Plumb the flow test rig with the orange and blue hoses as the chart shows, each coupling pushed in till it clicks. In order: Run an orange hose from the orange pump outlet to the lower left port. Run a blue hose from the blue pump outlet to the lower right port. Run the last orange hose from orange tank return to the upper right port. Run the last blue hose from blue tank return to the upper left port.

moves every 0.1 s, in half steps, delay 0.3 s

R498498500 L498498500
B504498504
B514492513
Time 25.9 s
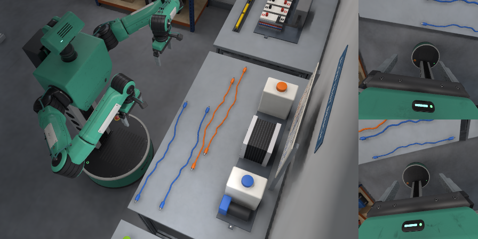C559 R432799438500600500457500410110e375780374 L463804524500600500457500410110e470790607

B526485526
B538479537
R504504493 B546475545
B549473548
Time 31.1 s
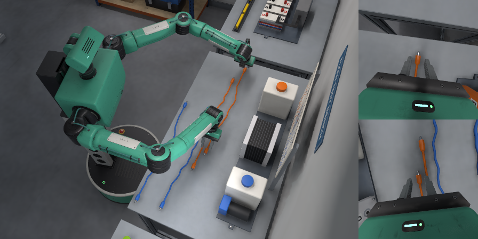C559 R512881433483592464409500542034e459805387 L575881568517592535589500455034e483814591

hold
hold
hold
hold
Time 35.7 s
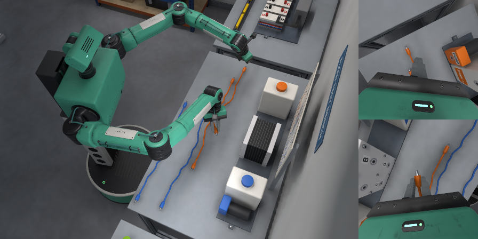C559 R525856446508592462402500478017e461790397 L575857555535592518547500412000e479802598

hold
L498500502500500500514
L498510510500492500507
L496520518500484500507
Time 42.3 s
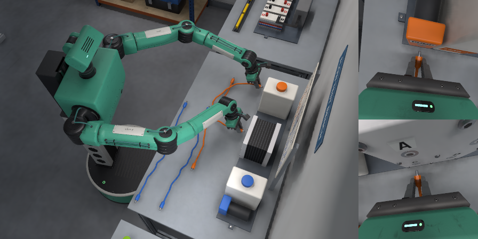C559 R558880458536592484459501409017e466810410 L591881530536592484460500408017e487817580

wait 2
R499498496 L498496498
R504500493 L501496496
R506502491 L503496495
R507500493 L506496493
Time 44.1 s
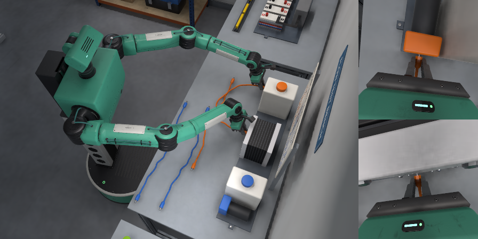C559 R564881455535592484459499409017e466812415 L596881527535592485460500409017e490819570

R516500491 L516496493
hold
hold
R505500495 L505496497
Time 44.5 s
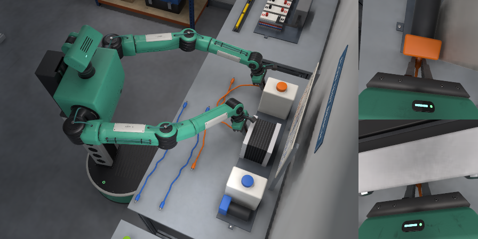C559 R565881454534593484459499409017e467813418 L597881526534593485460500409016e491819565

R496500497 L498496500
L496496501
hold
hold
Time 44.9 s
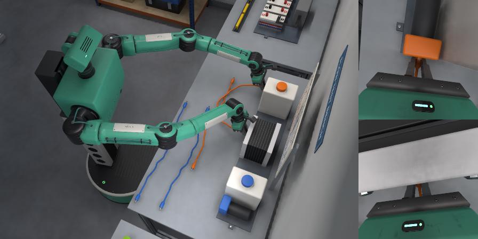C559 R565881454535592484459500409017e467813417 L597881526535592485460500409016e491819567

R496496499 L496496499
hold
hold
hold
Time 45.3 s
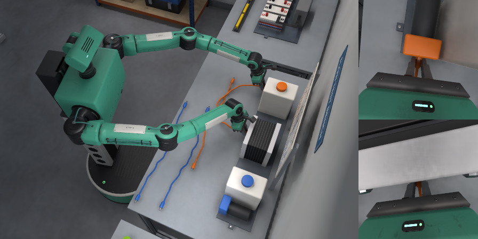C559 R565881454536592484459500409017e467812416 L597881526535592484460500409016e491819568

R496496499500500500516 L494496499500500500516
hold
hold
hold
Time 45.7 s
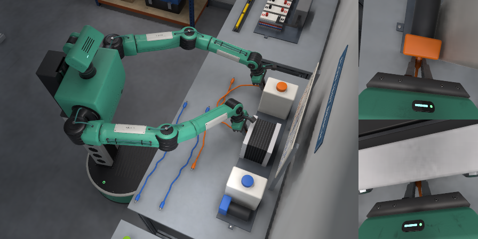C559 R565881455536592484459500409029e466812416 L597881526536592484460500409020e490819569

R495498497 L496496497
R485482493 L486480497
R472462488 L470460496
R449452471500508498500 L452450494500490498500
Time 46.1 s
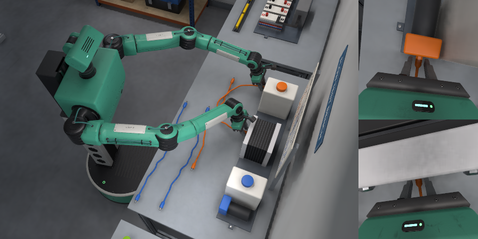C559 R565881455536592484459500409033e466812416 L597881527535592484460500408032e490819569

R428458451500520498500 L440456486500480498500
R421470435502530500500 L437468481500472500500
R422480431502536502500 L441478480500466502500
R421488429500536502500 L440484482500464502500e495478515
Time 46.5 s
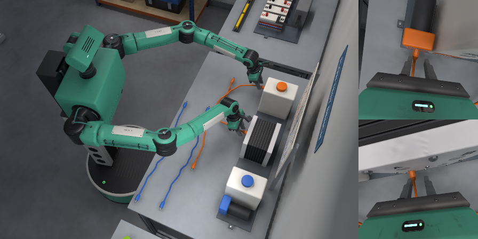C559 R558874451536592482456500410033e465806407 L590874526537592486464500407032e488815577

R415490425500534502500 L437488481500466500500e495478515
R409488424500534500500 L433490478500468500500
R409488424500532500500 L434492474500470500500
R411492427500530502500 L436494473500472502500
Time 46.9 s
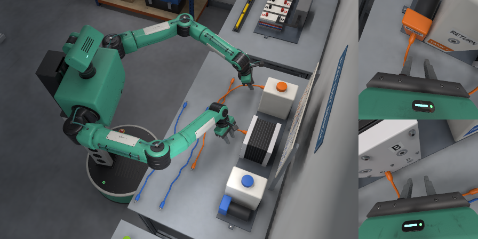C559 R539870435530592474433500425033e458798385 L576870522539592497490500400032e485809586

R413498427502528502500 L438496473500474502500
R413502427502528502500 L438496475500474500500
R410502422500528502500 L436498475500474500500e504492491
R409502424500528502500 L438498475500474500500
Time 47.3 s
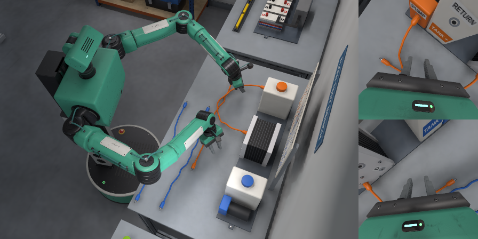C559 R521868420524592468419501441033e448794369 L563869516539592504511500401032e485807588

R411500425500528502500 L438498473500474502500
R414504423500528502500 L436502473500474502500
R414508421500528502500 L436504475500474500500
R416510424500528500500 L437506477500474500500
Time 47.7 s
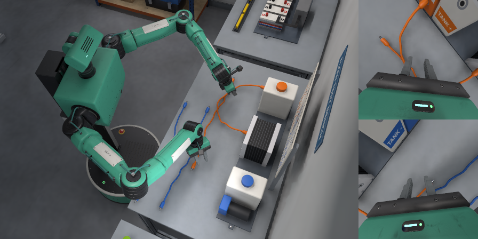C559 R504868406518592465410501456033e439793357 L552869512538592511528500404032e485806587

R420508424500528500500e430504451 L439506477500472500500e510500473
R421508425500530502500 L439506477500470502500
R421510425500534502500 L441508480500468500500
R423512427500536502500 L443514480502466500500
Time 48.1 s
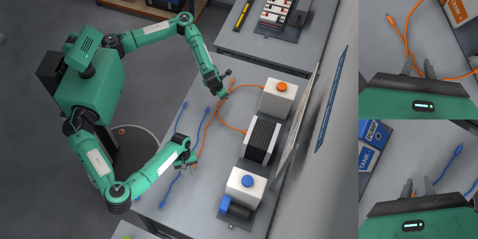C559 R485870388510592462403501478033e420795341 L537870506535592519549500413032e487807583

R426516432500536500500 L444516476502464500500
R433518439500538500500 L450516477500464502500
R441516447500538500500 L457518481500464500500
R453518460498538502500 L466520487500464500500e509516467
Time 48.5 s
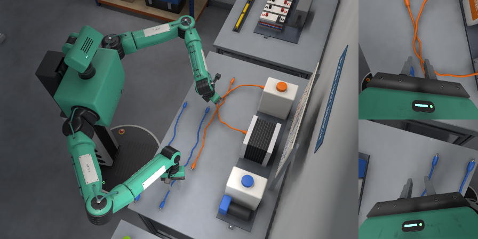C559 R470873375500592461400500499033e407797334 L526872502530592526566500425032e488808578

R461520470498536502500e481508494 L475522493500464500500e506516473
R473524480500530500500 L482524496500470500500e504518480
R484524491500524500500 L486524499500476500500
R490518498500514500500 L490518500498486500500
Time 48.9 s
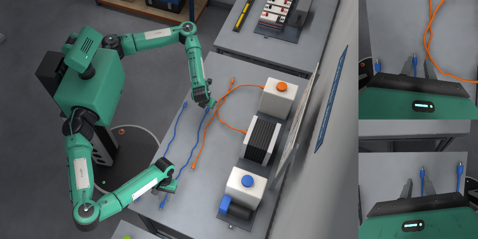C559 R458878363488592463405500530033e394801329 L518877498521592534585500448032e490813570

hold
hold
hold
hold
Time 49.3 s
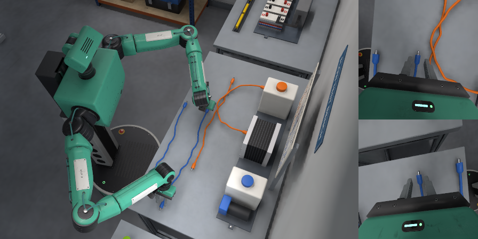C559 R456882362484592464409500541033e393803329 L516881497517592536591500458032e491815568

hold
L499498504
R501496504 L501500506
hold
R499498504
hold
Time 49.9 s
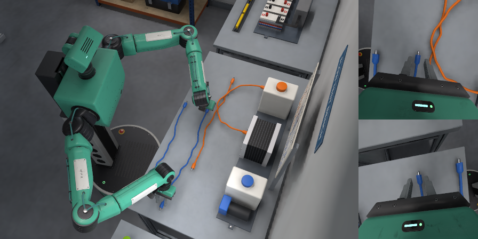C559 R456882362485592464409500540033e393803329 L516881497517592535591500458032e491815568

hold
R494516501 L497518504500498500500
R492534500 L499538504
R494542501 L499546504500498502500
R496538501 L497540504
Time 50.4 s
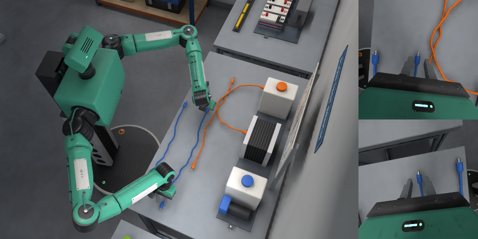C559 R456882362485592464409500540033e393803329 L516881498517592535591500458032e491815569

R495526503 L497528504
R497514504 L498514502
L498506502
R498500502
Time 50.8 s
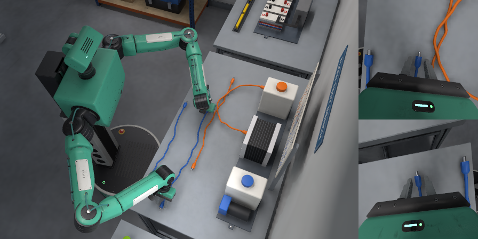C559 R455890362484592464409500540033e394805329 L516890498515592536591501459032e490820568

hold
R498500502500502502468 L500502502500500500468
hold
R500500500500500500500
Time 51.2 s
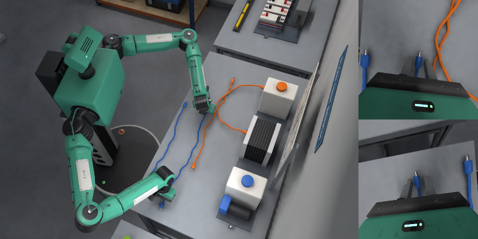C559 R455892362485592464409500540032e395806329 L516892498516592536591500459033e490821568

hold
hold
hold
R500472500 L498474502e502482498
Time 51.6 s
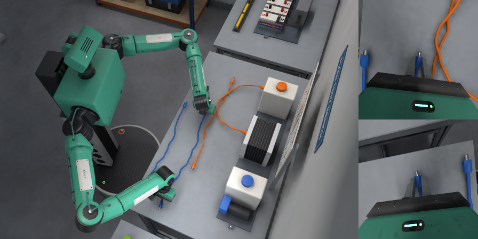C559 R455892362484592464409500541017e395806329 L516892498516592536591500459017e490821568

R502444498 L498442502e504464501
R510418502500492500500e496468501 L499412496500506500500
R514410509500484500500 L502402490500516500500
R521414508498474500500 L506410483500526500500
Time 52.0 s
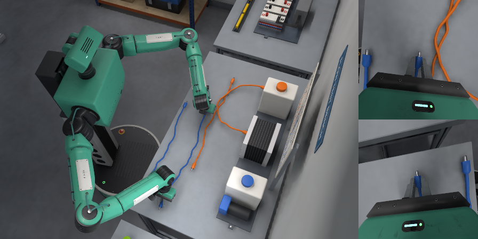C559 R456886361484592464409500541017e393805329 L516886498516592536591500459016e491818568

R522432504498468500500 L507434477500532500500
R525444505500464500500 L509448467500536500500
R531450508500464500500 L514454460500538500500
R534456511500464500500 L519458457500536500500
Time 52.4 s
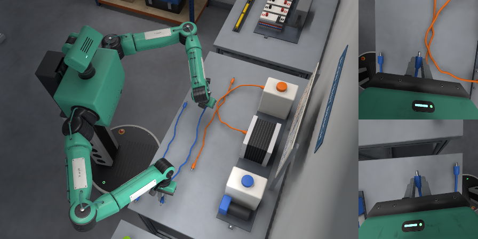C559 R459871362490592462404500527017e392800329 L517870495520592533585500447016e491810568

R540460512498462500500 L519464455500536500500
R544466513498462500500 L520470451500538500500
R549472512500464500500e524482511 L521474447498538500500e505480466
R551482510500464500500e523484509 L521482445498536500500
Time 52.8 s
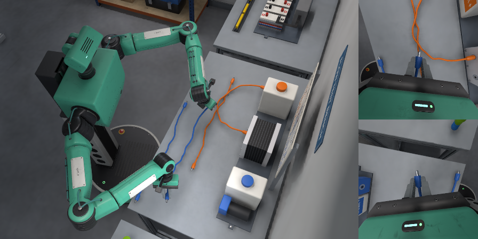C559 R467860364501592461400500497017e394796330 L521860485529592526565501424016e492804562

R553490511500462500500e525490509 L520488443498536498500
R553500511500462500500 L522498441500538498500
R555504511500464498500 L525506438500538500500
R557510512500464498500 L527514440498536500500
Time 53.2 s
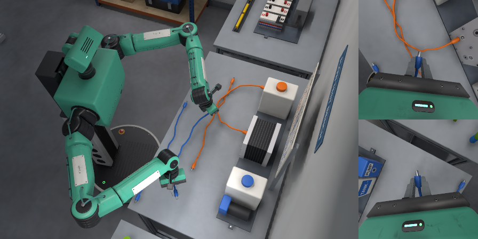C559 R478857366511592462405500470017e398793331 L526856472535592517542500409017e492800555

R559514512500462500500 L526516442498536500500
R555520509500462500500 L525520446498538500500
R554524505500462498500 L525524448498538500500
R553528503500462498500 L527528450498538500500
